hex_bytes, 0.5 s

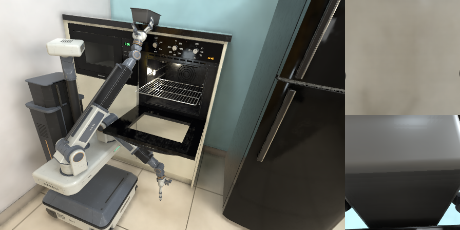R -191 -10 1257, 14 -88 45, 95 0 -30, 98, tips 0 -59 146, 12 56 147, -12 54 147. L 56 1216 922, 22 97 -7, -30 0 -95, 126, tips 0 75 145, 12 -74 147, -12 -74 147. Camera 1422, 5 47 88, 99 -11 0

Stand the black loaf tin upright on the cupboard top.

7CD8017E27FF7F47FC577800800800800800800800800800800800800800800800000800800800800800800800800800
